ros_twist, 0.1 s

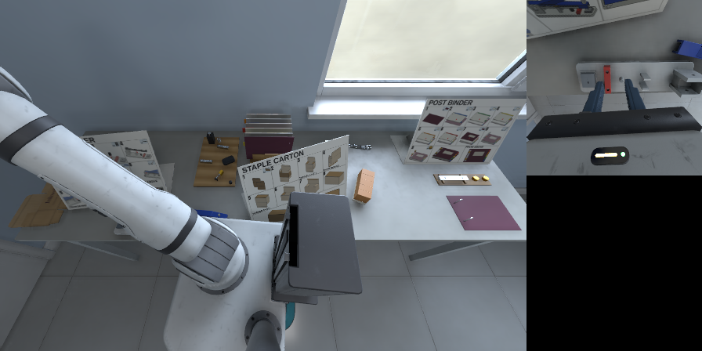R 454 -145 99, 0 0 -100, -99 -14 0, 34. Base. Head -85 58. Camera -70 81 793, 5 -53 -85, -100 -9 0

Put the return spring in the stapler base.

twist: {linear: {x: -0.181, y: -0.115, z: 0.017}, angular: {x: 0.01, y: 0.01, z: 0.63}}
gripper: {position: 0.034}
cmd_vel: {linear: {x: 0.000, y: 0.000}, angular: {z: 0.00}}
head: {pan: 0.00, tilt: 0.00}
